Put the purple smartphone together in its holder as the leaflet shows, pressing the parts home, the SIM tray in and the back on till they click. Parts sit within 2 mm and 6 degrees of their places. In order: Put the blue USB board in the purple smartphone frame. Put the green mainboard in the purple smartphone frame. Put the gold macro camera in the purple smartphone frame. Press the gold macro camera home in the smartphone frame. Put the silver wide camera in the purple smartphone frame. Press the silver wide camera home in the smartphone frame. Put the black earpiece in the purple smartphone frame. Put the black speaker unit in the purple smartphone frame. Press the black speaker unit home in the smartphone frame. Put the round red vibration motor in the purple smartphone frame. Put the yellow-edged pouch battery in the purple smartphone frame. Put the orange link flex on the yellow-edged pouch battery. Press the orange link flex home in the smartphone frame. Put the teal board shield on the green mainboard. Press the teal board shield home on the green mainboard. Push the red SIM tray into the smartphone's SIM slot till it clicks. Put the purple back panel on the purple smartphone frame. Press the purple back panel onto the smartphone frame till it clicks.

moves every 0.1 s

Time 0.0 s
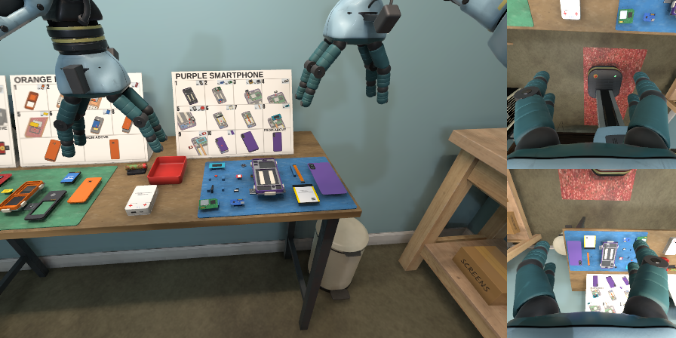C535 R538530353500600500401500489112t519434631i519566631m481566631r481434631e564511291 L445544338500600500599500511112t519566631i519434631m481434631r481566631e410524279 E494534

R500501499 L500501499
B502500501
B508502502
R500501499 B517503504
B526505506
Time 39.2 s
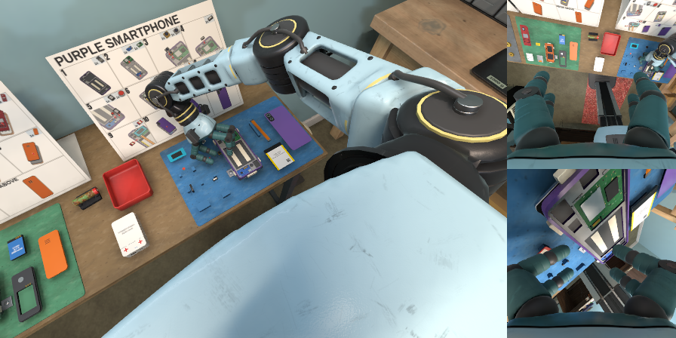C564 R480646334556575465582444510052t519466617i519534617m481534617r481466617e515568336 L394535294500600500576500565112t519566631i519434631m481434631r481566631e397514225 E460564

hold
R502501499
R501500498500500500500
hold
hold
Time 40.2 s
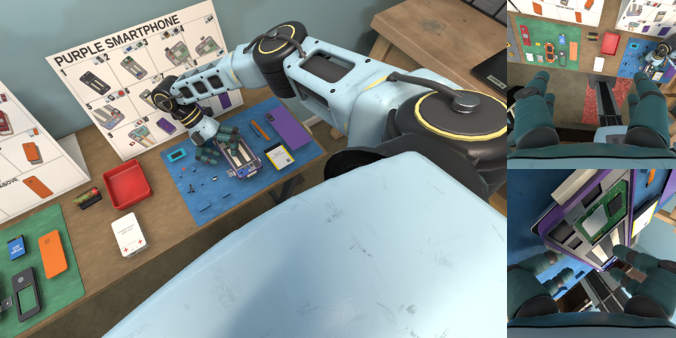C564 R482650335556575465582444510052t519466617i519534617m481534617r481466617e515570335 L393535294500600500576500565112t519566631i519434631m481434631r481566631e397514225 E460564

R505504503
hold
hold
hold
hold
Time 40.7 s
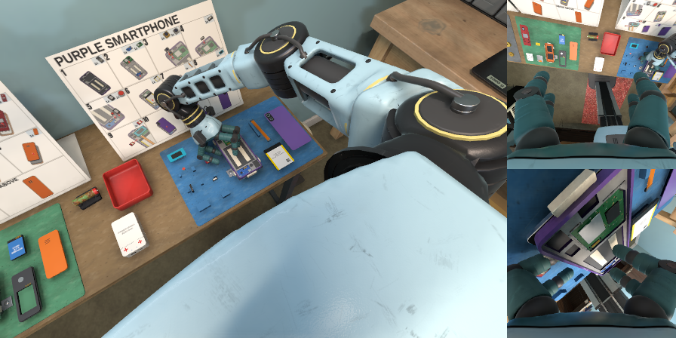C564 R483650336556575465582444510051t519467617i519534617m481534617r481466617e515570335 L393535294500600500576500565112t519566631i519434631m481434631r481566631e397514225 E460564

hold
hold
R500501499
Rt500498500
R499501499
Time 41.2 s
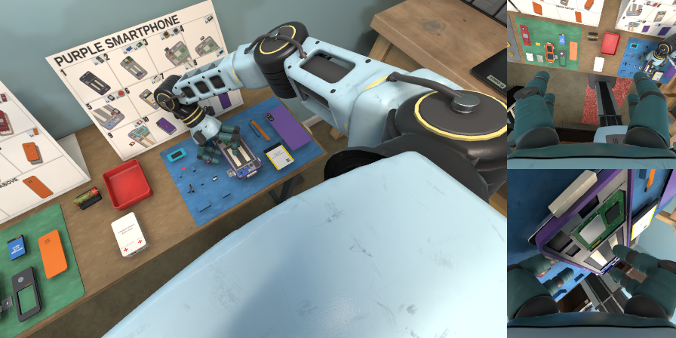C564 R483651336556575465582444510051t519467617i519534617m481534617r481466617e515570335 L393535294500600500576500565112t519566631i519434631m481434631r481566631e397514225 E460564

R498501500
R496501501
R494501501t500497501
R491501502
R490501503
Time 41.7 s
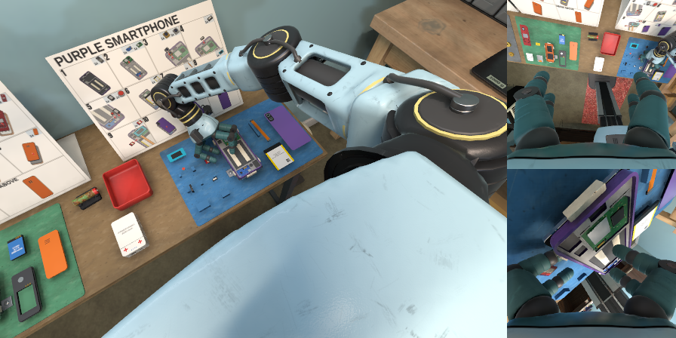C564 R481651337556575465582444510051t519467616i519534617m481534617r481466617e512571334 L393535294500600500576500565112t519566631i519434631m481434631r481566631e397514225 E460564

R488501504
R488501504t500496501
R489501503
R491501502t500495502
R493501501
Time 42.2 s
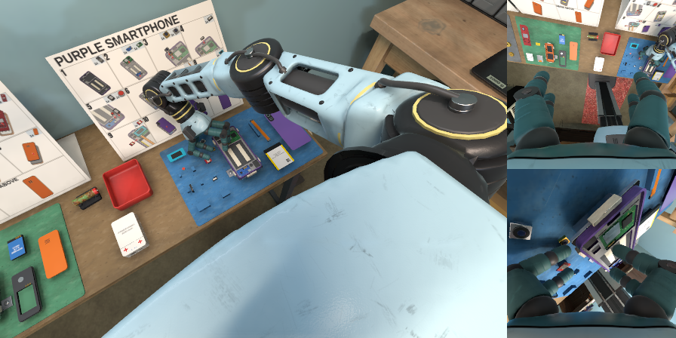C564 R475650340556575465582444510050t519468617i519534617m481534617r481466617e505573329 L393535294500600500576500565112t519566631i519434631m481434631r481566631e397514225 E460564

R495501500t500494502
R497496500
R499491499t500494501
R500486499t500498500
R501485498t500502499
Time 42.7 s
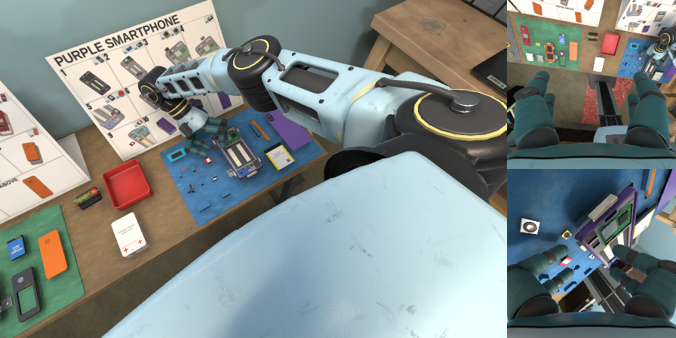C564 R474647340556575466582444510054t519464618i519534617m481534617r481466617e505571328 L394535294500600500576500565112t519566631i519434631m481434631r481566631e397514225 E460564

R501489497
Rt500502499
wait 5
R501500498
hold
hold
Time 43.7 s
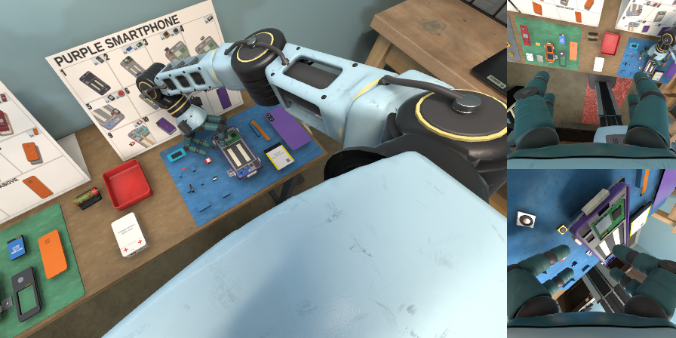C564 R474645340556575465582444510052t519466617i519534617m481534617r481466617e506570330 L393535294500600500576500565112t519566631i519434631m481434631r481566631e397514225 E460564

R503503498
R505507498
R508510499
R510511500
R510509502
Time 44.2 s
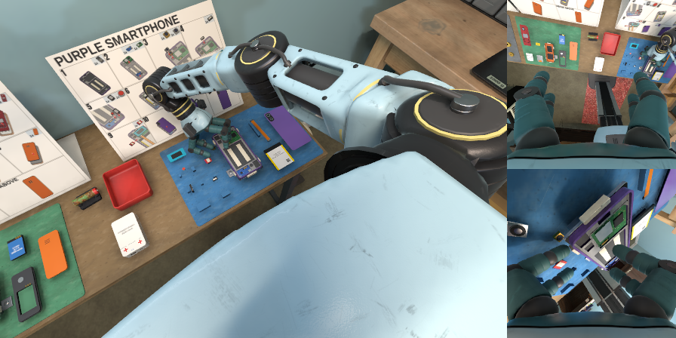C564 R476648340556575465582444510052t519466617i519534617m481534617r481466617e507571331 L393535294500600500576500565112t519566631i519434631m481434631r481566631e397514225 E460564

R509507503
R507505502
R504504501
R502503499
hold
